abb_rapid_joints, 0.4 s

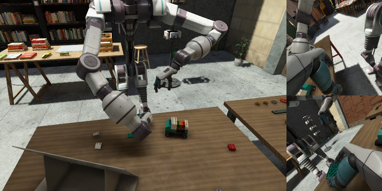R joints 69 17 -111 55 139 -92 -63, 445 -64 18, -81 -31 -50, -35 94 -1, 37, tips 22 19 153, 22 98 154, 9 54 89. L joints 54 68 -81 133 74 -45 -29, 343 146 146, 0 0 -100, -5 100 0, 50, tips 21 -10 153, 21 -106 154, 9 -54 93. Torso joints 567. Base. Camera 1313 -267 723, -83 23 -52, 27 96 -1
T_ROB_R: MoveAbsJ [69.3,17.3,-111.1,55.3,138.9,-92.3,-63.0], vmax, fine, tool0;
T_ROB_R: g_MoveTo 36.8;
T_ROB_R: Set_thumb [21.8,18.7,153.1];
T_ROB_R: Set_index [21.9,97.9,154.4];
T_ROB_R: Set_middle [8.7,53.9,88.6];
T_ROB_L: MoveAbsJ [53.5,68.3,-80.6,132.7,74.1,-44.5,-29.4], vmax, fine, tool0;
T_ROB_L: g_MoveTo 49.8;
T_ROB_L: Set_thumb [21.3,-10.1,153.2];
T_ROB_L: Set_index [21.0,-106.2,154.4];
T_ROB_L: Set_middle [8.9,-54.4,92.8];
Set_torso [567.0];
Set_base [0.0,0.0,0.0];

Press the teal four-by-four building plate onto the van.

T_ROB_R: MoveAbsJ [73.7,24.6,-109.0,69.0,135.1,-79.0,-61.8], vmax, fine, tool0;
T_ROB_R: g_MoveTo 22.0;
T_ROB_R: Set_thumb [21.4,28.4,152.1];
T_ROB_R: Set_index [22.1,88.4,153.4];
T_ROB_R: Set_middle [8.7,54.2,83.0];
T_ROB_L: MoveAbsJ [53.6,68.3,-80.5,132.8,74.0,-44.6,-29.2], vmax, fine, tool0;
T_ROB_L: g_MoveTo 49.6;
T_ROB_L: Set_thumb [21.3,-10.5,153.2];
T_ROB_L: Set_middle [8.9,-54.5,92.6];
Set_base [0.1,0.0,0.0];
